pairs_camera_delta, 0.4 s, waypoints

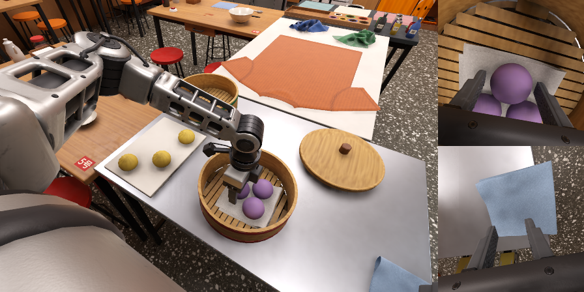R 382 267 358, -14 58 80, 80 54 -25, 40. L 57 115 575, 0 67 74, 51 -64 58, 70. Base. Head 32 48. Camera 1321, 0 -67 -74

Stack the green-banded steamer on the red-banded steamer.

R: position x=+0 y=+0 z=+0 rotation rx=-0.1 ry=+0.1 rz=+0.0 | L: position x=-1 y=-28 z=-31 | base forward=+0 left=+0 turn_left=+0.0 | head pan=-0.1 tilt=+0.0
